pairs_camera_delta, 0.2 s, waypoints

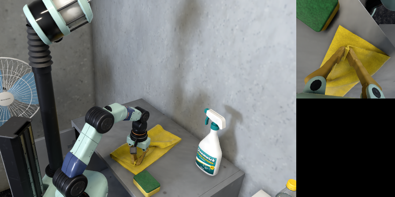R -46 261 1118, -8 89 46, -89 -27 38, 4. Camera 797, 5 -87 -49

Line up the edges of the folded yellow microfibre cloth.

position x=+3 y=-17 z=-10 rotation rx=+0.1 ry=+0.0 rz=-0.1 grip=-4
